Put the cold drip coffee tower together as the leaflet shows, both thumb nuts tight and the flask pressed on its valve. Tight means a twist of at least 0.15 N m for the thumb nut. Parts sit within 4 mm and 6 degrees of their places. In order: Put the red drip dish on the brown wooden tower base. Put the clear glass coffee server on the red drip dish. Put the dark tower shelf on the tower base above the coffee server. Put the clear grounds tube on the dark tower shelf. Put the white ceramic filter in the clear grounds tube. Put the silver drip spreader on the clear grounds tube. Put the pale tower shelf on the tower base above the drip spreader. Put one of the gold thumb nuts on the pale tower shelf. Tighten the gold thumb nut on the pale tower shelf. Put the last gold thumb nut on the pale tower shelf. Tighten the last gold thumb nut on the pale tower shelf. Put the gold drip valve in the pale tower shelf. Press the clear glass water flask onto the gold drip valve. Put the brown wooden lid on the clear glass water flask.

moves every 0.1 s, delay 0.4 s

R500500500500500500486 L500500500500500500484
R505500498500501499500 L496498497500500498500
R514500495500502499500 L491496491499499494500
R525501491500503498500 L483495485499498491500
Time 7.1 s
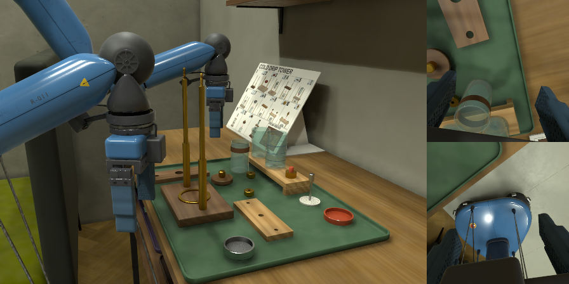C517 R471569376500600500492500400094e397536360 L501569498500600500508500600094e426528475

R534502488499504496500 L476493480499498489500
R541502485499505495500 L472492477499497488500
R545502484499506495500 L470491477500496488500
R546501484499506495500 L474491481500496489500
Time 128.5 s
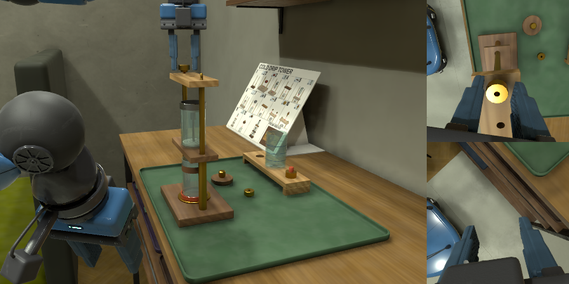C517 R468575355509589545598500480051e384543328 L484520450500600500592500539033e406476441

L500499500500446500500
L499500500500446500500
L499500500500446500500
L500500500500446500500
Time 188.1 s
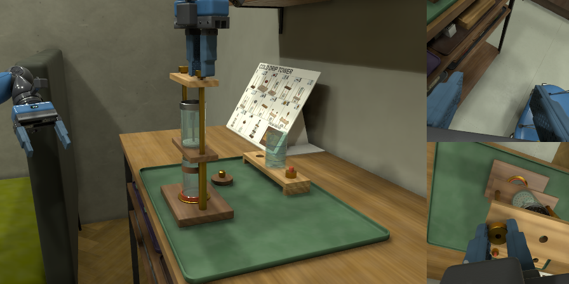C517 R494521421500600500426500568023e429476378 L398571461552567447429500430080e318548431

hold
hold
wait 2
R499499499500488500500
R499499499500466500500
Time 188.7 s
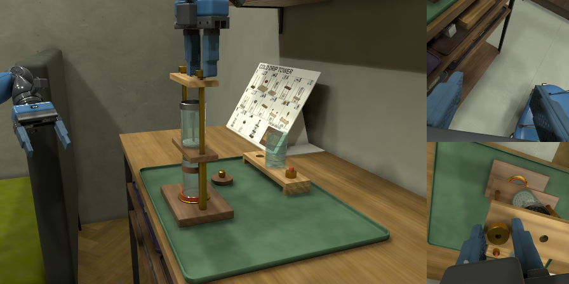C517 R494521421500600500426500568034e429476378 L398571461552567447429500430080e318548431

R500500500500451500500
R500500500500446500500
R500500500500446500500
R500500500500446500500
R500499500500446500500
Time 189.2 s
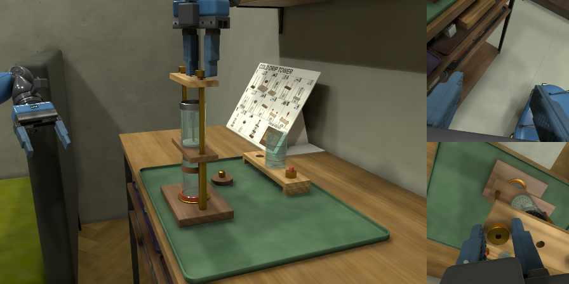C517 R494521421500600500408500538034e429476378 L398571461552567447429500430080e318548431

R499499499500446500500
R499500499500447500500
R500500500500446500500
R500499500500446500500
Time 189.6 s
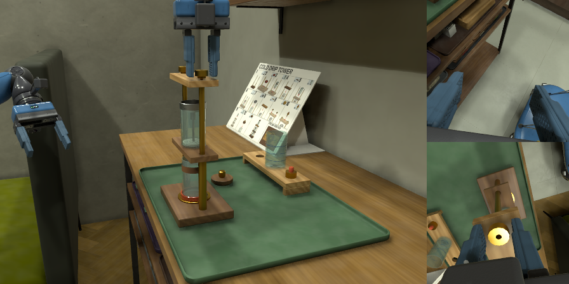C517 R494521421500600500415500448034e429477378 L398571461552567447429500430080e318548431

R500499500500446500500
R500500500500446500500
R500500500500446500500
R500499500499447500500
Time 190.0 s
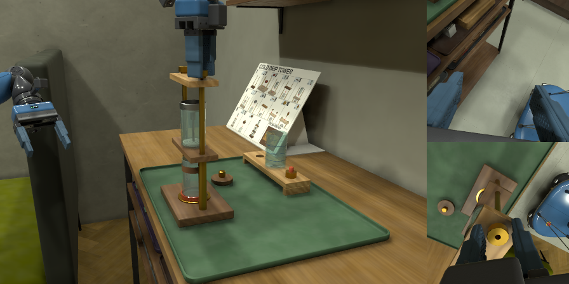C517 R494521421500600500471500404034e429477377 L398571461552567447429500430080e318548431

R500499500499447500500
R499500500500446500500
R499500499500446500500
R500500499500446500500
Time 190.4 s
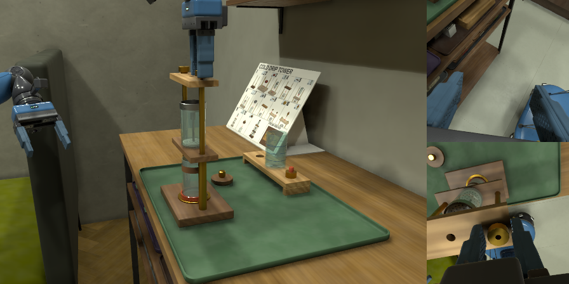C517 R495521421500600500560500420034e429476378 L398571461552567447429500430080e318548431

R500500500500446500500
R499499500500447500500
R499499500500447500500
R500500500500446500500
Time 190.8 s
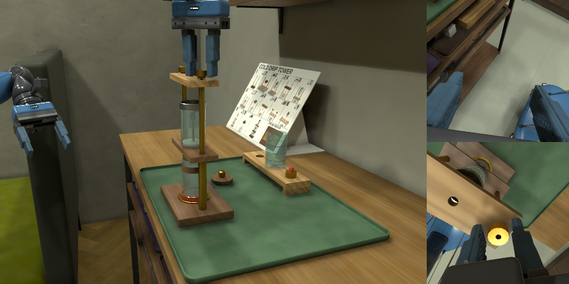C517 R494521421500600500598500480034e429477377 L398571461552567447429500430080e318548431

R500500500500446500500
R500499500500446500500
R500499500500446500500
R500500500500447500500
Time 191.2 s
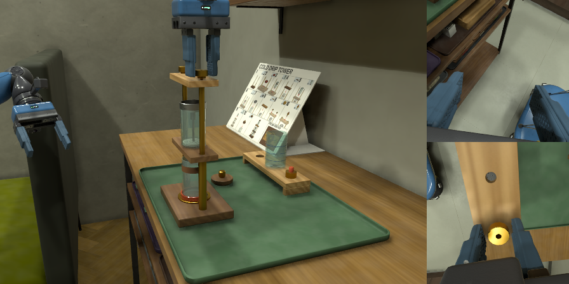C517 R494521421500600500581500559034e429477377 L398571461552567447429500430080e318548431

R499500500500446500500
R499500500500458500500
R500500500500481500500
hold
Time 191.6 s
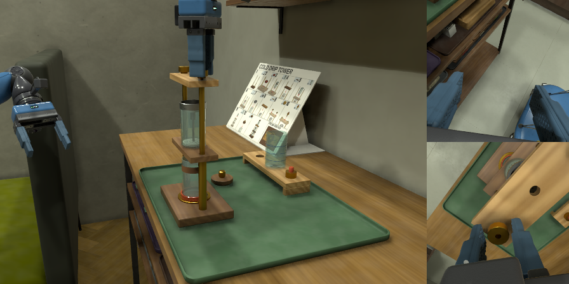C517 R494521421500600500511500599034e429476378 L398571461552567447429500430080e318548431

R500499500500500500500
R500500500500500500467
hold
hold
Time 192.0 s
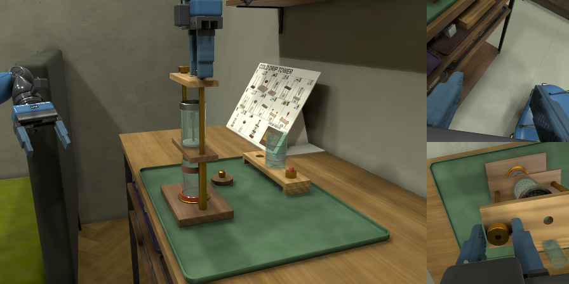C517 R494521421500600500463500593034e429476378 L398571461552567447429500430080e318548431

hold
hold
hold
R499499500500513500500
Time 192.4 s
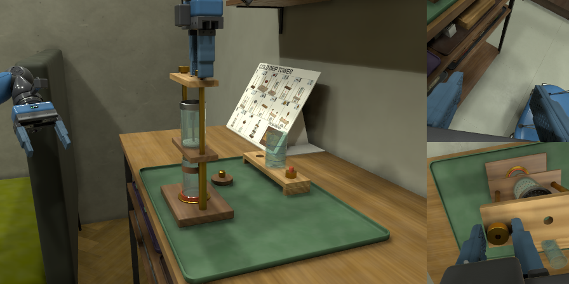C517 R494521421500600500463500593025e429476378 L398571461552567447429500430080e318548431

R499499500500535500500
R499499499500549500500
R499499499500553500500
R499499500500553500500
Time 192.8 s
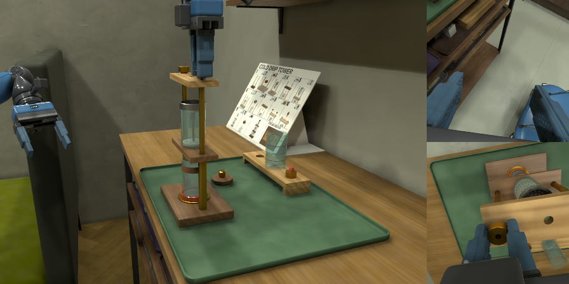C517 R494521421500600500471500596024e429476378 L398571461552567447429500430080e318548431

R499499500500553500500
R499500500500554500500
R500500500500554500500
R500499500500554500500
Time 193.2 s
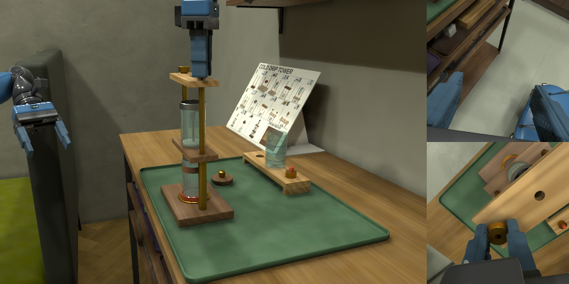C517 R494521421500600500538500592024e429477377 L398571461552567447429500430080e318548431

R500499500500554500500
R500499500500554500500
R500499500500554500500
R500499500499554500500
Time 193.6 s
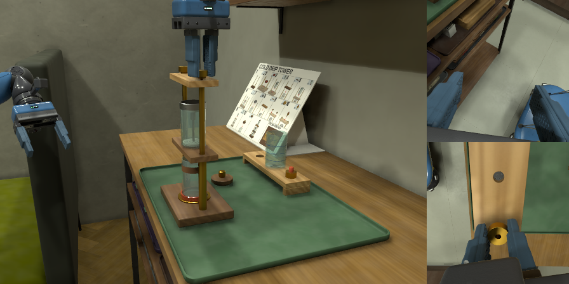C517 R494521421500600500597500524024e429477377 L398571461552567447429500430080e318548431

R500499500499553500500
R500499500500554500500
R500499500500554500500
R500499500500554500500
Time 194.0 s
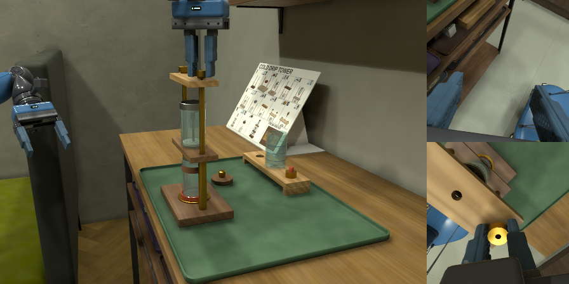C517 R494521421500600500583500445024e429477378 L398571461552567447429500430080e318548431

R500499500500554500500
R500499500500554500500
R500500499500554500500
R500500499500554500500
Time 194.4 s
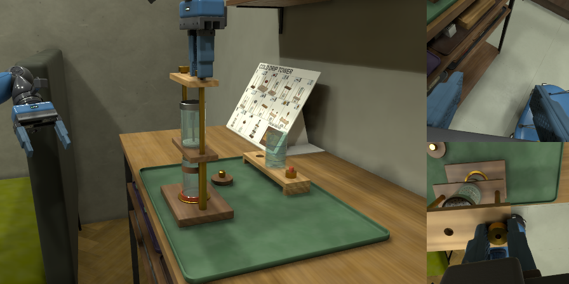C517 R494521421499600500515500401024e429476378 L398571461552567447429500430080e318548431

R500499499499554500500
R500499499499554500500
R500499499500554500500
R500499499500554500500
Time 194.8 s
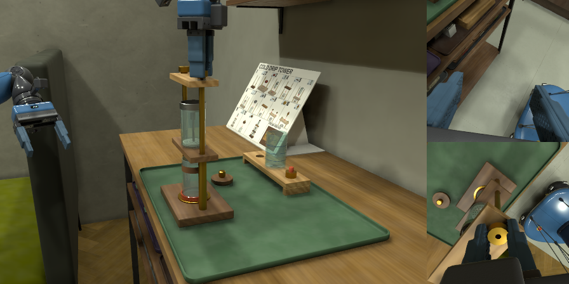C517 R494521421500600500445500416024e429477377 L398571461552567447429500430080e318548431

R500499499499554500500
R500499499500553500500
R500499499500554500500
R500499499499542500500
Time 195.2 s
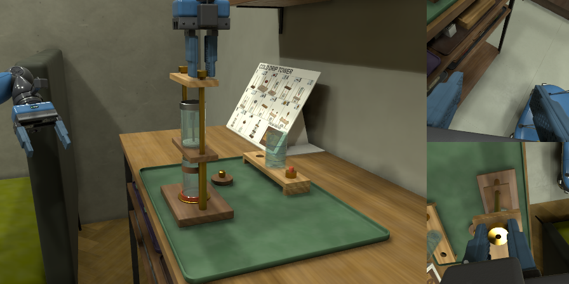C517 R494521421500600500401500484024e429477377 L398571461552567447429500430080e318548431

R500499499500519500500
hold
hold
R500499499500500500514
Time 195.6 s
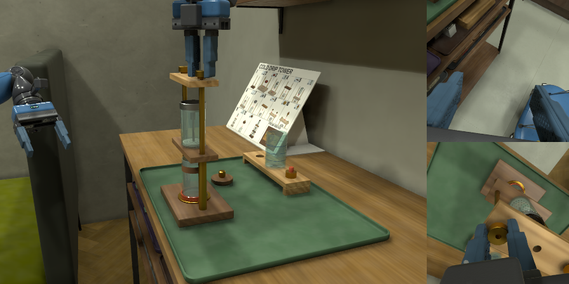C517 R494521421500600500420500560024e429476377 L398571461552567447429500430080e318548431

R500499499500500500509
hold
hold
R499500500500496500500
R499500501500477500500
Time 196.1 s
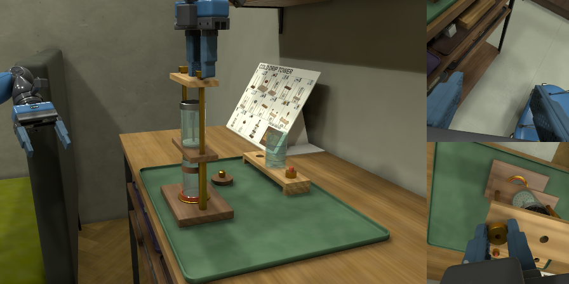C517 R494521421500600500426500568024e429477377 L398571461552567447429500430080e318548431

R499500501500456500500
R500500500500448500500
R500500500500447500500
R500499500500446500500
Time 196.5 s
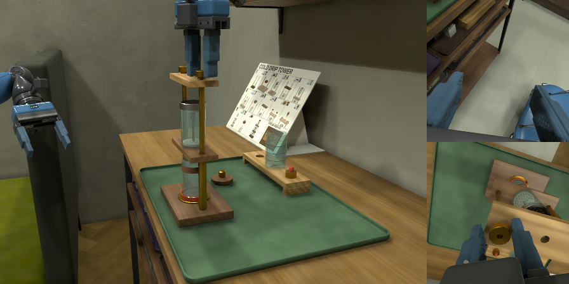C517 R494521421500600500421500562033e429477377 L398571461552567447429500430080e318548431

R499499500500446500500
R499500500500446500500
R499500500500446500500
R500500500500446500500
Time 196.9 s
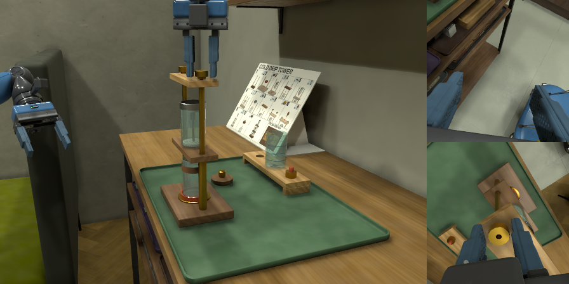C517 R494521421500600500403500477033e429476378 L398571461552567447429500430080e318548431

R500500500500446500500
R500499499500446500500
R500499499500447500500
R500500500500447500500
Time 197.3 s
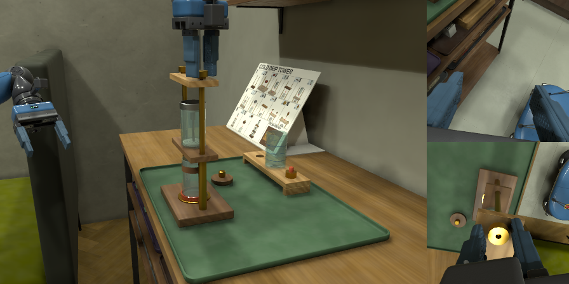C517 R494521421500600500452500412033e429477378 L398571461552567447429500430080e318548431

R499500500500446500500
R499499500500446500500
R500499500500446500500
R500499500500446500500
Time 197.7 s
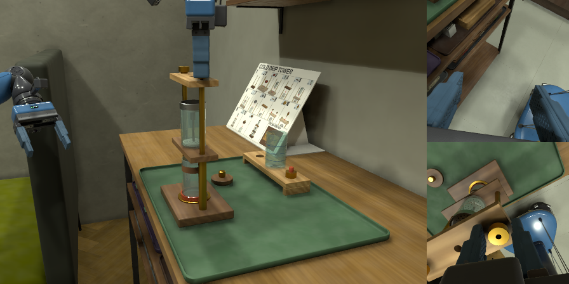C517 R494521421500600500532500405033e429477378 L398571461552567447429500430080e318548431

R500500500500447500500
R500500500500447500500
R500500499500446500500
R499500499500446500500
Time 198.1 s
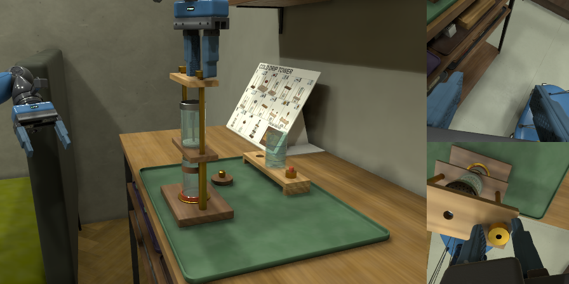C517 R494521421500600500592500460033e429477377 L398571461552567447429500430080e318548431

R499500500500446500500
R500499500500446500500
R500499500500446499500
R500500500500446499500
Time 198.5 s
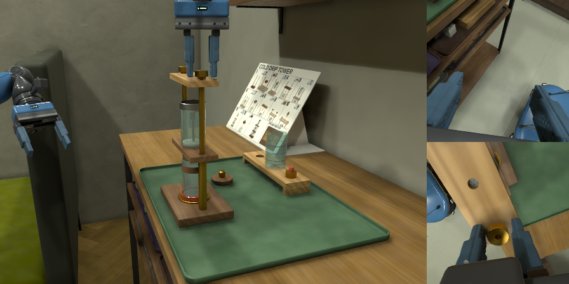C517 R494521421500600500595500531033e429477377 L398571461552567447429500430080e318548431

R499500500500447500500
R500499500500447500500
R500499500500450500500
R500499500500469500500
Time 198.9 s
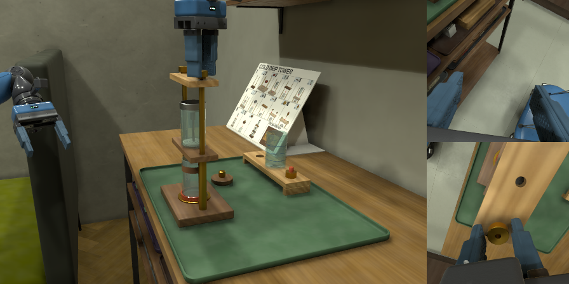C517 R494521421500600500540500592033e429477378 L398571461552567447429500430080e318548431

R500500500500489500500
hold
R500500500500501500467
hold
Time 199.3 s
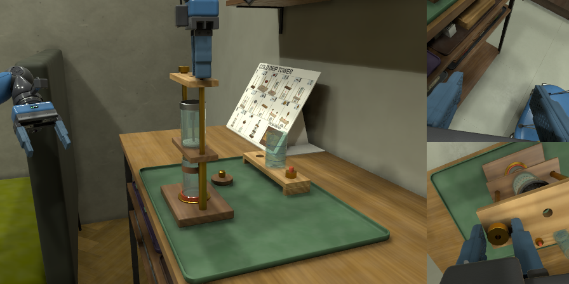C517 R494521421500600500467500594033e429477378 L398571461552567447429500430080e318548431

hold
hold
hold
hold
